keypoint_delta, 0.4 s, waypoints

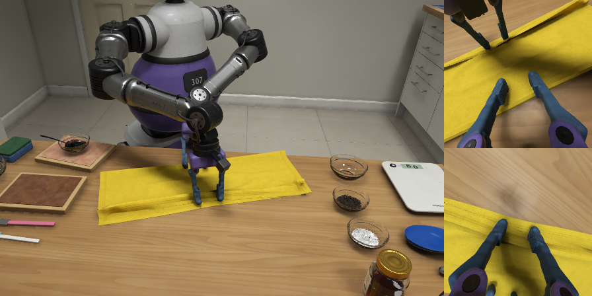R -21 587 712, 5 98 -20, -97 0 -26, 40. L -65 586 858, 0 59 -81, -100 0 0, 40. Camera 1356, 1 53 85, 100 -2 0

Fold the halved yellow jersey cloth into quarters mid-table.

R504502489499500500499500500 L500501500500502500500502500
